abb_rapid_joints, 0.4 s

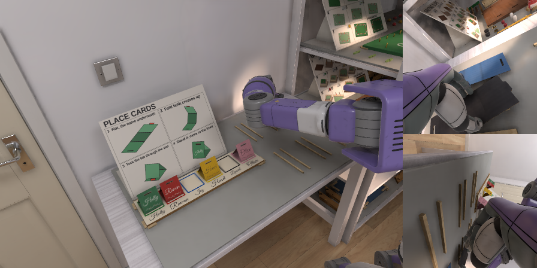R joints 96 49 -102 117 46 -8 -55, 462 15 870, 75 44 -50, -52 85 -4, 0, tips 22 44 80, 18 46 124, 6 44 74, -10 40 66. L joints 99 41 -81 66 94 -47 -28, 643 195 850, 1 1 -100, -69 72 0, 50, tips 15 -16 125, 21 -80 126, 4 -82 125, -12 -77 121. Torso joints 411. Base. Camera -381 595 1531, 81 -4 -58, -11 -99 -9
T_ROB_R: MoveAbsJ [96.0,48.6,-101.9,117.2,46.5,-8.0,-55.2], vmax, fine, tool0;
T_ROB_R: g_MoveTo 0.0;
T_ROB_R: Set_thumb [21.5,44.0,80.5];
T_ROB_R: Set_index [17.8,46.4,124.1];
T_ROB_R: Set_middle [5.9,43.8,74.4];
T_ROB_R: Set_ring [-9.7,39.8,66.4];
T_ROB_L: MoveAbsJ [98.8,40.8,-80.8,66.4,94.3,-47.4,-28.5], vmax, fine, tool0;
T_ROB_L: g_MoveTo 50.2;
T_ROB_L: Set_thumb [14.8,-15.7,124.7];
T_ROB_L: Set_index [21.3,-79.6,125.6];
T_ROB_L: Set_middle [4.1,-82.2,125.3];
T_ROB_L: Set_ring [-12.4,-77.3,121.4];
Set_torso [411.3];
Set_base [0.0,0.0,0.0];

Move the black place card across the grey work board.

T_ROB_R: MoveAbsJ [95.8,48.5,-101.8,117.0,46.4,-8.0,-55.3], vmax, fine, tool0;
T_ROB_R: Set_thumb [21.5,44.1,80.6];
T_ROB_R: Set_index [17.6,47.5,125.0];
T_ROB_R: Set_middle [5.9,43.7,75.0];
T_ROB_L: MoveAbsJ [99.3,51.6,-87.0,90.5,72.8,-42.2,9.2], vmax, fine, tool0;
T_ROB_L: g_MoveTo 35.4;
T_ROB_L: Set_thumb [14.9,-18.8,124.4];
T_ROB_L: Set_index [21.3,-78.5,125.5];
T_ROB_L: Set_middle [4.2,-80.1,124.9];
T_ROB_L: Set_ring [-12.5,-77.3,121.4];
